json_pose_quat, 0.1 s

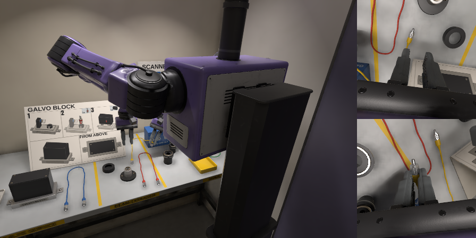R 448 42 89, 1 44 -90, 49 78 38, 12. L 462 169 119, -8 3 -100, 18 98 2, 25. Base. Camera -374 448 627, 76 -51 -41, -54 -84 5
{"right": {"position": [0.448, 0.042, 0.089], "rotation": [0.052, -0.248, -0.943, -0.217], "gripper": 0.012}, "left": {"position": [0.462, 0.169, 0.119], "rotation": [0.042, -0.087, -0.995, -0.013], "gripper": 0.025}, "base": [0.000, 0.000, 0.000]}

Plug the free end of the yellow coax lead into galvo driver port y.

{"right": {"position": [0.450, 0.031, 0.088], "rotation": [0.058, -0.262, -0.928, -0.260], "gripper": 0.000}, "left": {"position": [0.456, 0.156, 0.099], "rotation": [0.076, -0.161, -0.984, -0.014], "gripper": 0.035}}
